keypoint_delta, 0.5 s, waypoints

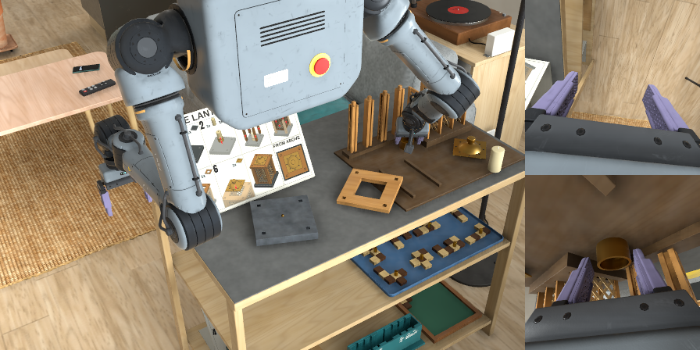R 413 1107 1696, 5 82 57, -100 0 9, 58. L -389 957 1230, 0 100 0, -88 0 -48, 94. Base. Camera 1966, -3 59 81, 100 5 0

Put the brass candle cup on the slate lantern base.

R500509507501500501501500501 L500500500 B500500500
